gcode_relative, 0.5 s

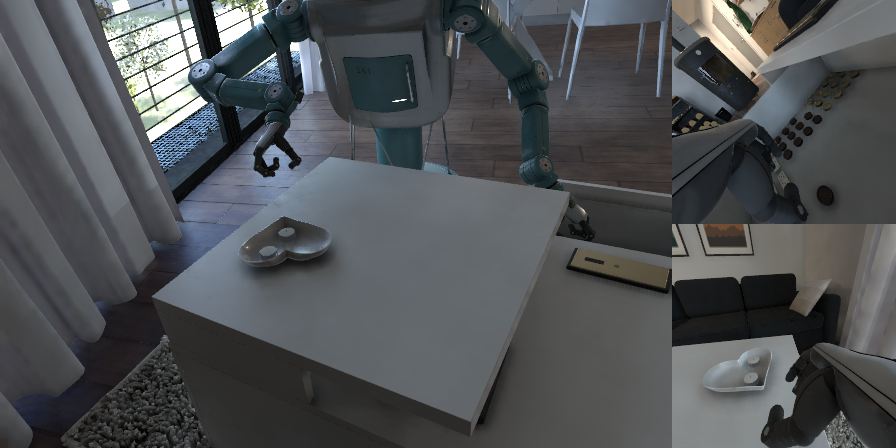R 620 -147 627, 43 56 -71, 80 -61 0, 24, tips 17 20 107, 17 74 108, 6 44 75. L 345 543 301, 3 8 -100, -43 -90 -9, 27, tips 16 -18 107, 16 -76 108, 6 -43 74. Camera 1619 367 1157, -79 -31 -53, -30 95 -12

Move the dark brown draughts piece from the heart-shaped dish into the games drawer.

T1 G91 G1 X0.0 Y0.1 Z0.0 A0.0 B0.0 C0.0 S24.4
T2 G91 G1 X5.4 Y0.0 Z67.2 A18.2 B-8.2 C-1.4 S27.2
